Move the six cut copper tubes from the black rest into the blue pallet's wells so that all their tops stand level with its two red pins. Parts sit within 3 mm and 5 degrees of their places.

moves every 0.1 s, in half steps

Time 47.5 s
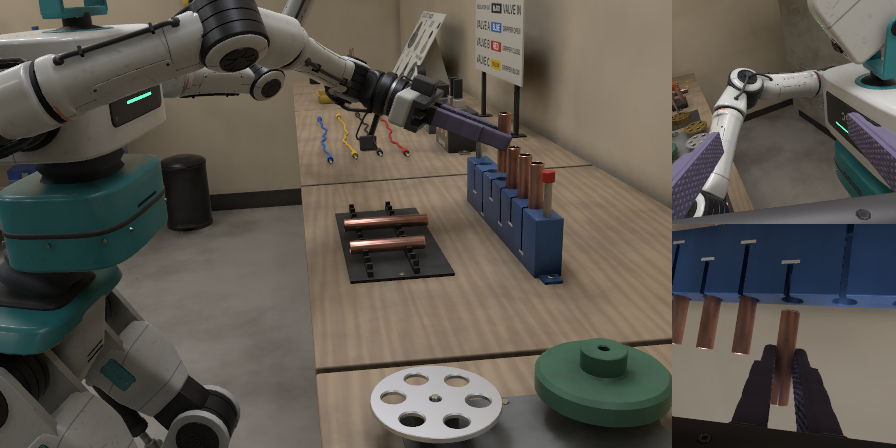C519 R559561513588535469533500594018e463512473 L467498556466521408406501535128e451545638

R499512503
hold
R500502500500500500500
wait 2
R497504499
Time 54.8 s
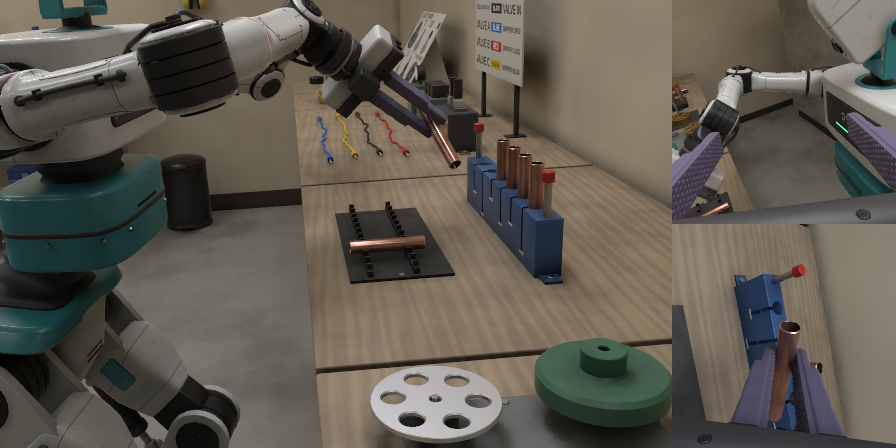C519 R534554522575559530566434465018e460520430 L467498556466521408406501535128e451545638

R568472522597544509500e508576499
R572480520599538512500e506586504 Le500502500
R573486518592530513500e505586513
R569500513566520510500e506564521
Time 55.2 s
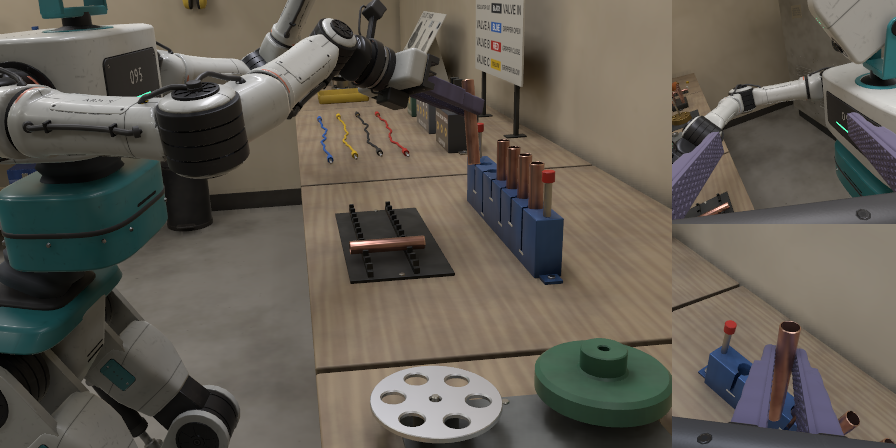C519 R549549526581540543552485416018e461537432 L467498556466521408406501535128e451545638

R557512509534510505500
R533514507513504501500
R510512503
R498508501
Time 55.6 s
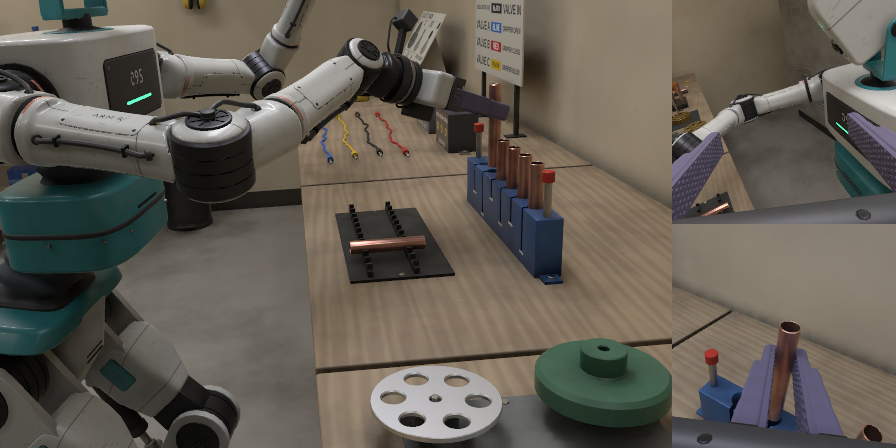C519 R557552527582535545548500412018e462543435 L467498556466521408406501535128e451545638

R498504501
hold
hold
R501502502
R501506502
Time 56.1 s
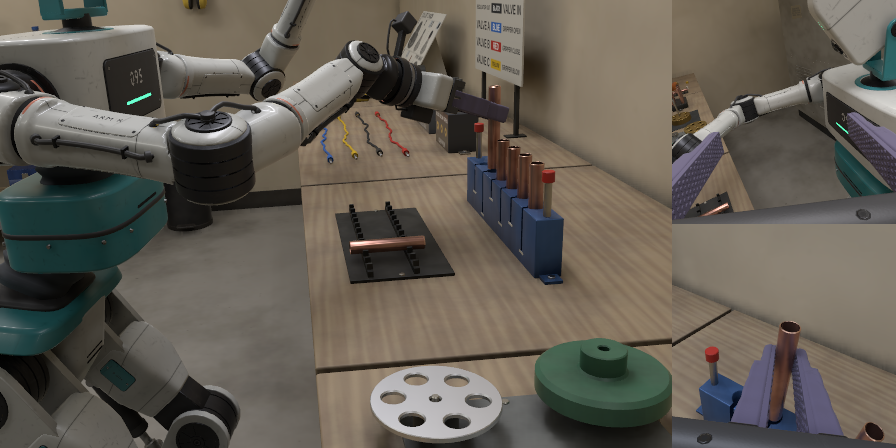C519 R557552527582535545548500412018e462543435 L467498556466521408406501535128e451545638

R501512502
R500516500
R500512500
hold
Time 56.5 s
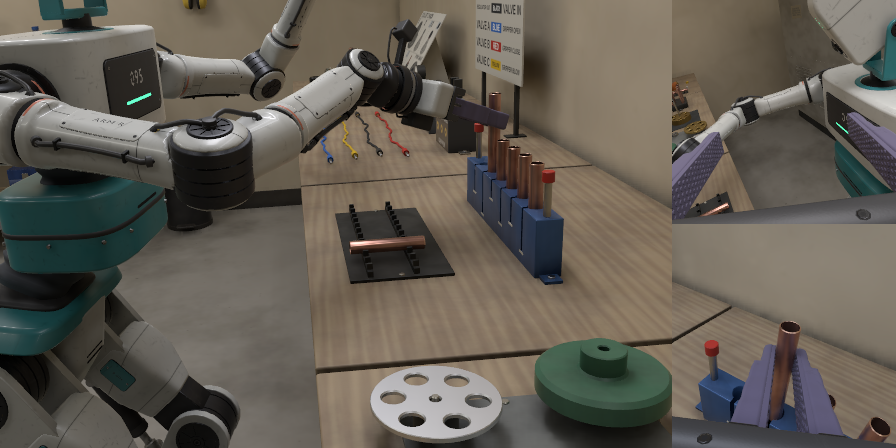C519 R557555528582535545548500412018e462545435 L467498556466521408406501535128e451545638

hold
R500516500
R500534500
R500548500
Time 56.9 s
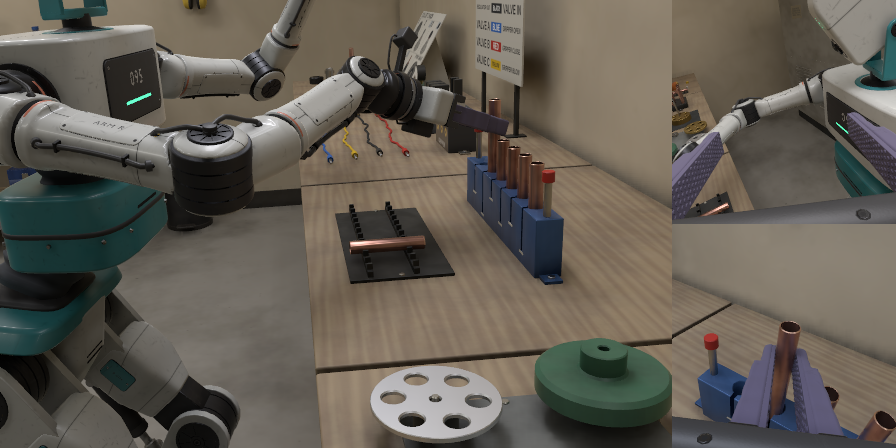C519 R557558528582535545548500412018e461547435 L467498556466521408406501535128e451545638

R499554498
R499550498
R500540500
R500526500
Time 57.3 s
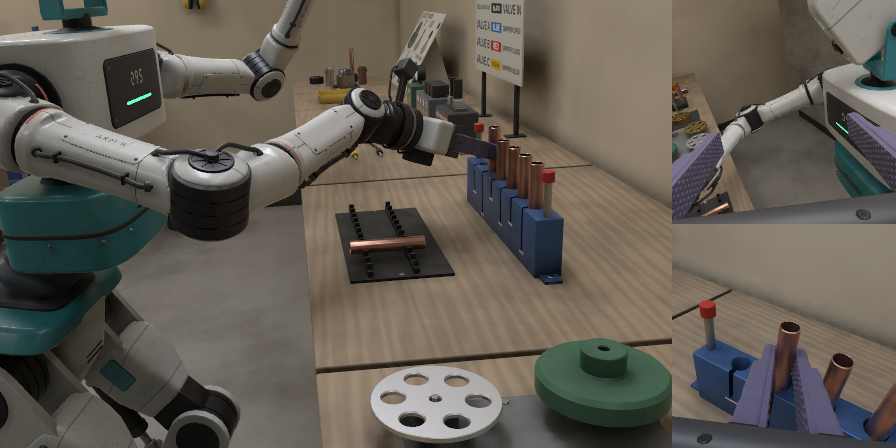C519 R557569528582535545548500412018e460554436 L467498556466521408406501535128e451545638

R500514500500500500517
hold
hold
hold
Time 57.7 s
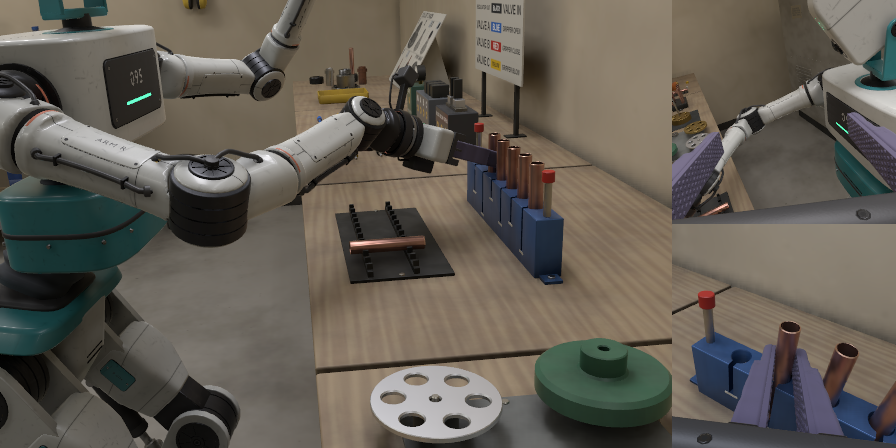C519 R557571527582535545548500412024e459555436 L467498556466521408406501535128e451545638

hold
hold
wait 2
R487496494
R471490485e490494472
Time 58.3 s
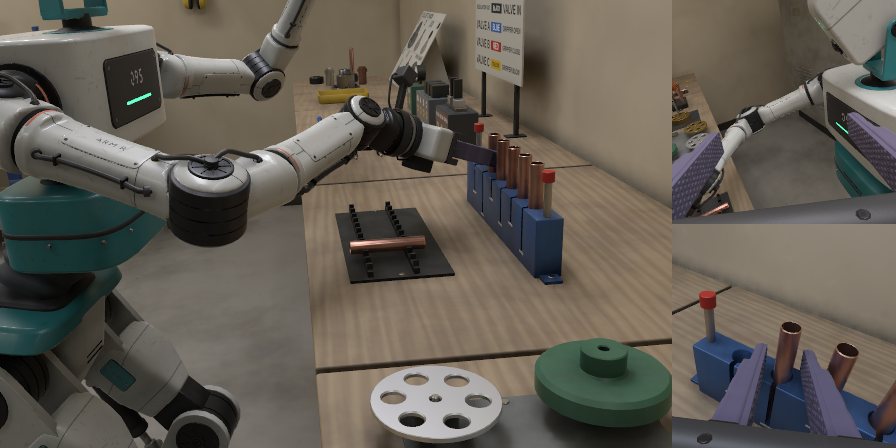C519 R556571527582535545548500412035e459555435 L467498556466521408406501535128e451545638

R448482468498502505500e485482454
R427476452496506512500e481474443
R411482437487514528500
R400492426480522544500
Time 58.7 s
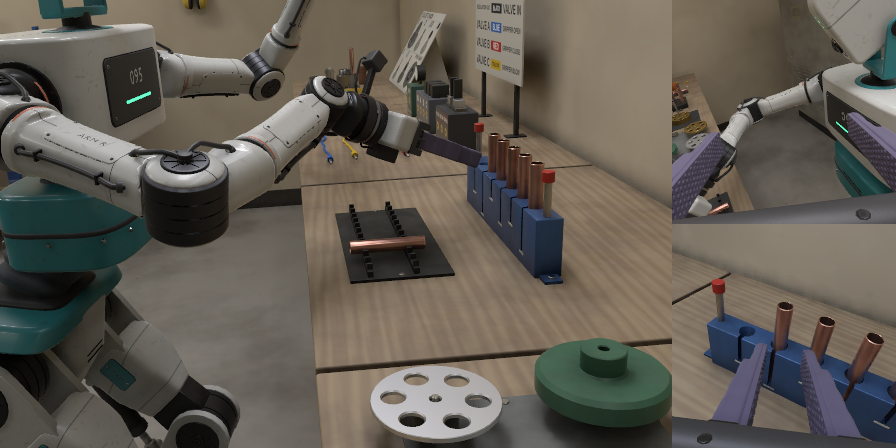C519 R541567517581545539543501410035e456550424 L467498556466521408406501535128e451545638

R393500418477526553500
R391510414479528557500
R394518411482530560500
R396528411484528561500
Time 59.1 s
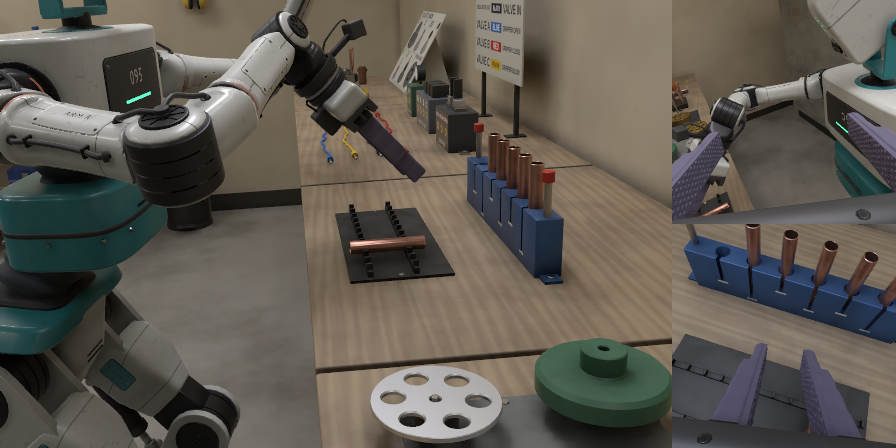C519 R519568499561578515523501403035e455538420 L467498556466521408406501535128e451545638

R412542418489524555500
R432554431493522545500
R463552458496514529500
R487540483497506514500
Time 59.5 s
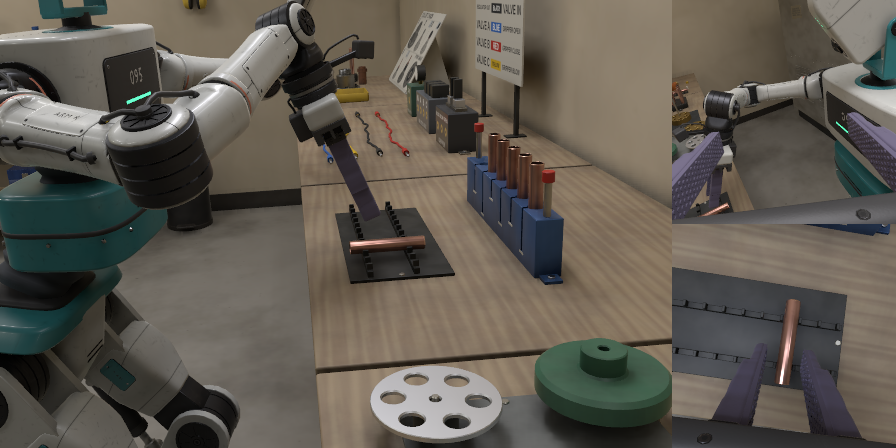C519 R504578485535593504509501400035e453539417 L467498556466521408406501535128e451545638

R498522494
hold
hold
hold
R504510500
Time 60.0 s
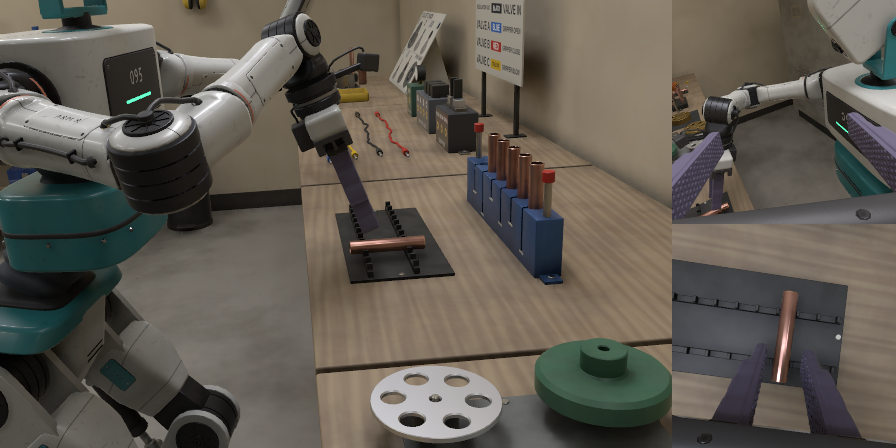C519 R504581484533594503508500400035e453540417 L467498556466521408406501535128e451545638

R509522501
R515538501e497514497
R518548502e497516499
R513540501
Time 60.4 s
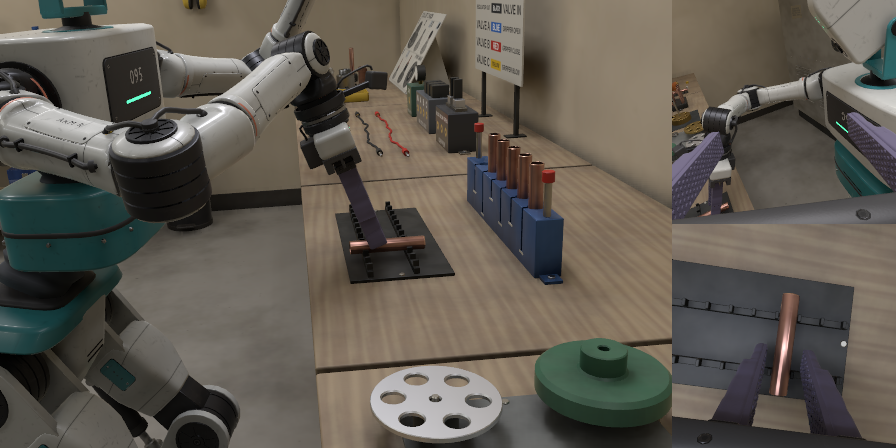C519 R507588485533594503508500400035e453542417 L467498556466521408406501535128e451545638

R507522502
R504506500
R502502499
hold
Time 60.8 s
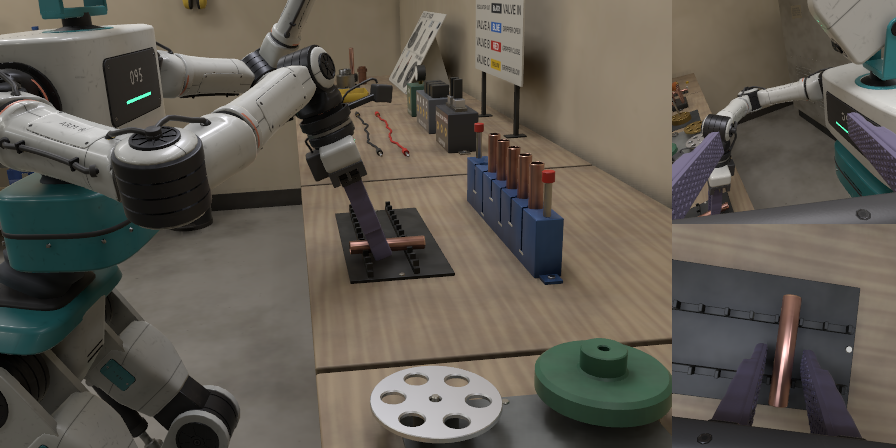C519 R508591485533594503508500400035e453544417 L467498556466521408406501535128e451545638

R500500500500500500465
hold
hold
hold
hold
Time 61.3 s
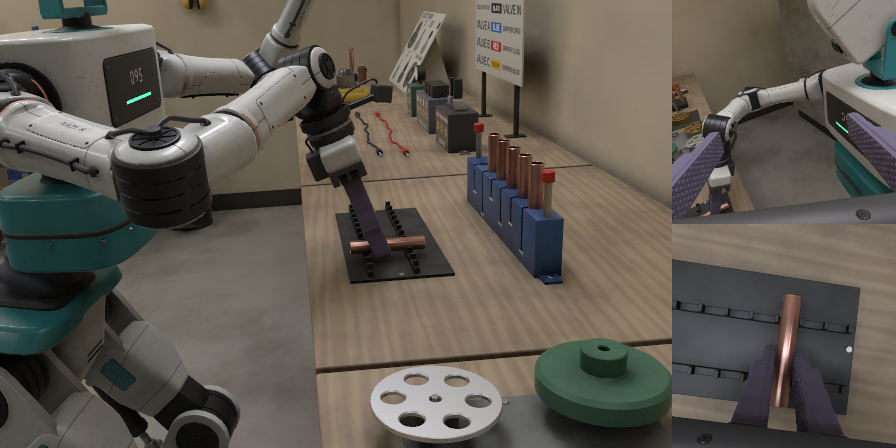C519 R508591485533594503508500400018e453544417 L467498556466521408406501535128e451545638

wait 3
R500492500
R501478502499496498500
R503452509493482494500
R510428522487462488500
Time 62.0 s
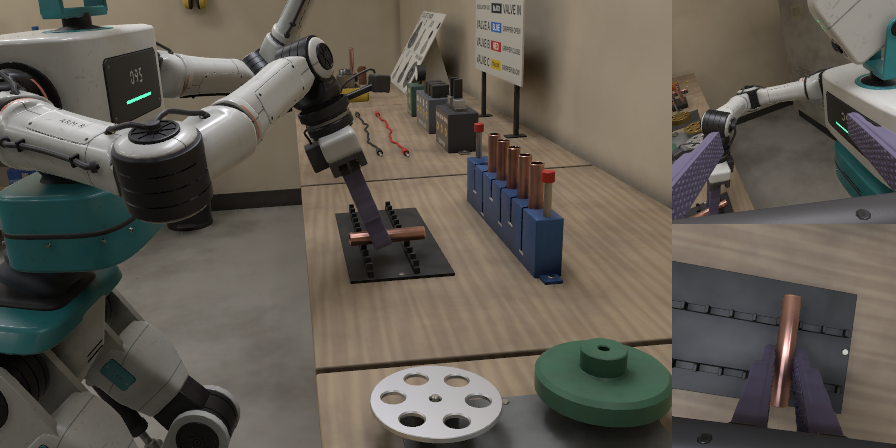C519 R508586485535594503514498401018e453541418 L467498556466521408406501535128e451545638

R521424539473436480500
R530434551461414470500
R537444559453406466500
R539450564447408466500
